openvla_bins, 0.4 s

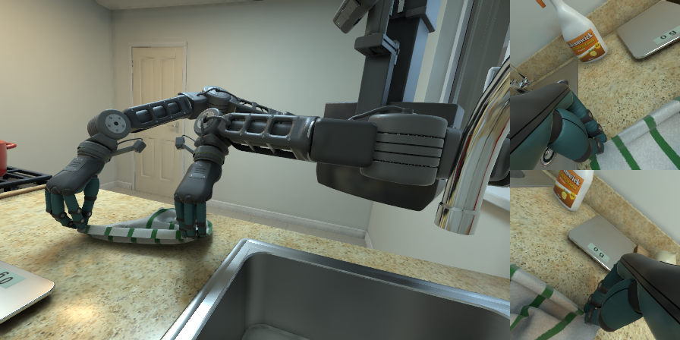R -367 110 484, -9 97 21, -19 19 -96, 0, tips 15 40 125, 22 50 126, 4 48 126, -13 47 121. L -129 120 457, -8 97 21, 10 -20 97, 0, tips 14 -41 124, 22 -49 125, 4 -49 126, -13 -47 121. Base. Camera 1187, 9 -97 -21

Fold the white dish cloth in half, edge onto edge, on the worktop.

132 84 122 113 137 135 0 128 128 128 128 128 128 128 128 128 128 128 128 128 90 110 112 142 135 1 128 128 128 128 128 128 128 128 128 128 128 128 128 128 128
